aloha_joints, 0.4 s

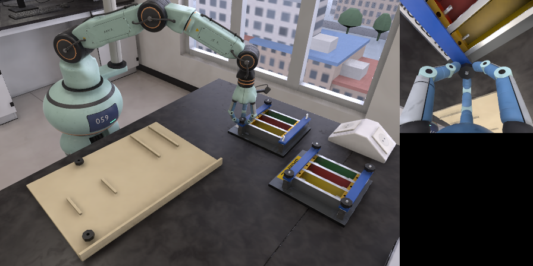R joints -27 59 55 -2 63 92, 594 309 80, 0 0 -100, 45 -89 0, 25, tips 0 -20 146, 18 11 146, -18 12 146. Torso joints 322. Base. Camera 1146 -557 733, -54 61 -58, 74 67 0
[-0.477, 1.034, 0.955, -0.032, 1.092, 1.598, 0.18, 0.000, -0.020, 0.146, 0.018, 0.011, 0.146, -0.018, 0.012, 0.146, 0.322, 0.000, 0.000, 0.000]

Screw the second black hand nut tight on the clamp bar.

[-0.477, 1.029, 0.965, -0.033, 1.086, 2.497, 0.08, 0.000, -0.010, 0.142, 0.004, 0.004, 0.140, -0.004, 0.004, 0.140, 0.322, 0.000, 0.000, 0.000]
